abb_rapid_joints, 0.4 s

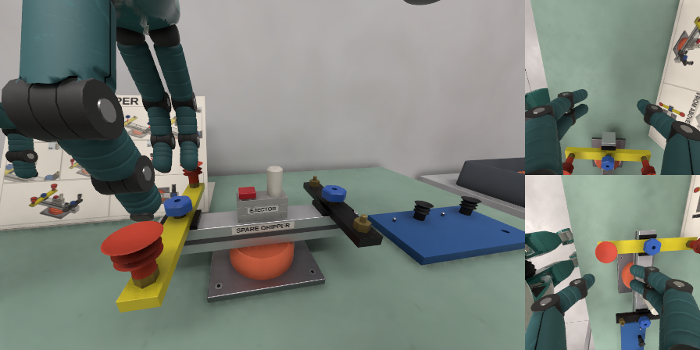R joints 99 39 -65 118 97 -98 115, 334 -20 189, 7 -3 -100, 96 -25 8, 49, tips 0 -34 146, 12 32 146, -12 32 146. L joints 90 57 -67 95 -86 94 43, 484 173 157, 0 0 -100, 97 -25 0, 69, tips 0 44 145, 12 -43 147, -12 -43 147. Torso joints 482. Base. Head -24 20. Camera 193 -37 228, 86 -38 -34, -41 -91 0
T_ROB_R: MoveAbsJ [99.5,39.3,-65.2,117.7,96.9,-97.5,114.5], vmax, fine, tool0;
T_ROB_R: g_MoveTo 48.8;
T_ROB_R: Set_thumb [0.0,-33.7,145.6];
T_ROB_R: Set_index [11.5,32.3,146.3];
T_ROB_R: Set_middle [-11.5,32.1,146.1];
T_ROB_L: MoveAbsJ [89.8,56.6,-67.1,95.4,-85.6,93.8,43.4], vmax, fine, tool0;
T_ROB_L: g_MoveTo 69.3;
T_ROB_L: Set_thumb [0.0,43.8,145.1];
T_ROB_L: Set_index [11.5,-42.7,146.5];
T_ROB_L: Set_middle [-11.5,-42.6,146.5];
Set_torso [482.2];
Set_base [0.0,0.0,0.0];
Set_head [-24.1,20.1];

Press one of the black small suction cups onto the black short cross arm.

T_ROB_R: MoveAbsJ [93.1,55.0,-61.7,126.3,99.0,-97.4,106.6], vmax, fine, tool0;
T_ROB_R: g_MoveTo 42.0;
T_ROB_R: Set_thumb [0.0,-31.5,145.1];
T_ROB_R: Set_index [11.5,30.2,147.3];
T_ROB_R: Set_middle [-11.5,30.2,147.1];
T_ROB_L: MoveAbsJ [89.8,56.6,-67.1,95.4,-85.6,93.8,43.5], vmax, fine, tool0;
T_ROB_L: g_MoveTo 69.9;
T_ROB_L: Set_thumb [0.0,44.0,145.1];
T_ROB_L: Set_middle [-11.5,-42.6,146.4];
Set_base [0.1,0.0,0.0];
